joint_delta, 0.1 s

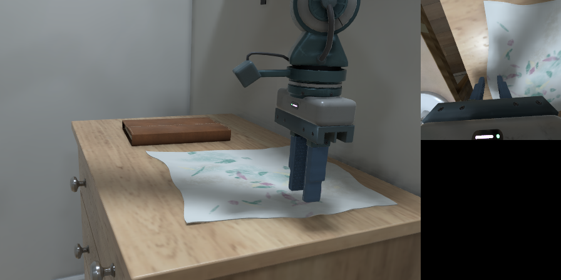R joints 55 56 -13 87 17 38 -23, 321 -516 840, 0 -1 -100, 79 61 0, 28. Torso joints 580. Camera -169 -575 1027, 90 35 -26, 37 -93 4

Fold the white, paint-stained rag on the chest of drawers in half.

R504519506502504477496500
